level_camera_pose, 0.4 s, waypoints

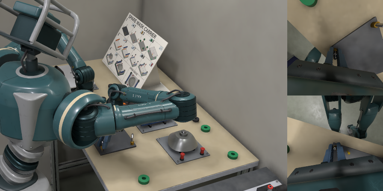R -93 961 1263, -24 91 -35, -83 0 56, 13. L -181 974 1444, 0 100 0, 92 0 -40, 13. Base. Camera 1002, 3 50 86, 100 -6 0
R477740566476591465417500556013 L455743611500600500592500460013 B500500500

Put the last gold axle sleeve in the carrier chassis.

R477744566476591466417500556000 L455745611500600500591500459000
